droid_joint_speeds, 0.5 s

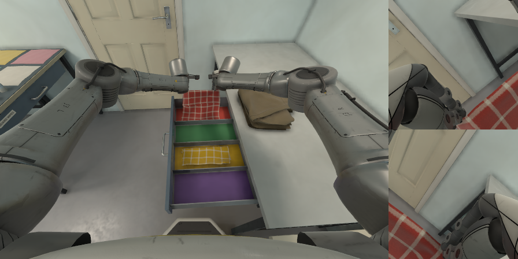R joints 78 32 -94 60 57 -37 60, 875 -129 837, 7 1 -100, 99 15 7, 0, tips 18 45 134, 25 52 135, 7 53 136, -11 52 131. L joints 82 24 -100 59 54 -43 77, 864 51 837, 7 0 -100, -100 3 -7, 0, tips 19 -53 132, 27 -58 137, 6 -48 133, -11 -52 132. Torso joints 684. Base. Head 0 52. Camera 133 -1 1375, 62 0 -79, 0 -100 0

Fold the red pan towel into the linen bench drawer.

[0.00, -0.08, 0.01, -0.17, 0.06, 0.06, -0.10, 1.00, 0.000, 0.000, 0.000, 0.000, 0.000, 0.000, 0.000, 0.000, 0.000, 0.000, 0.000, 0.000, -0.01, -0.07, 0.01, -0.19, 0.09, 0.06, -0.13, 1.00, 0.000, 0.000, 0.000, 0.000, 0.000, 0.000, 0.000, 0.000, 0.000, 0.000, 0.000, 0.000, 0.000, 0.000, 0.000, 0.000, 0.00, 0.00]
